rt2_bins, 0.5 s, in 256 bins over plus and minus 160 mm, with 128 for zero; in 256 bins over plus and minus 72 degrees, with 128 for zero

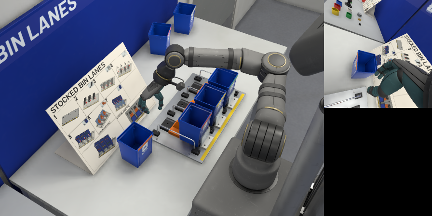R 459 -55 187, -14 -3 -99, 69 71 -12, 32, tips 13 17 105, 17 61 105, 3 62 105. Base. Camera -39 679 1159, 36 -57 -74, -85 -52 -1

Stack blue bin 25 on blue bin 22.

0 161 177 123 119 132 72 152 128 128 128 128 128 128 128 128 128 128 128 128
